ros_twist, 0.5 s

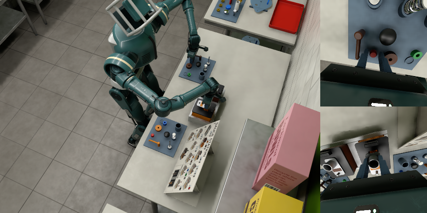R 525 -81 168, 0 0 -100, 1 -100 0, 28. L 291 315 28, 0 0 -100, 0 -100 0, 30. Base. Camera 664 -1018 1679, -22 46 -86, 91 41 -2

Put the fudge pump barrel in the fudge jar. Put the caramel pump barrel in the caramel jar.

right_twist: {linear: {x: 0.000, y: 0.000, z: -0.025}, angular: {x: 0.00, y: 0.00, z: 0.00}}
right_gripper: {position: 0.000}
left_twist: {linear: {x: 0.000, y: 0.000, z: 0.000}, angular: {x: 0.00, y: 0.00, z: 0.00}}
left_gripper: {position: 0.030}
cmd_vel: {linear: {x: 0.000, y: 0.000}, angular: {z: 0.000}}
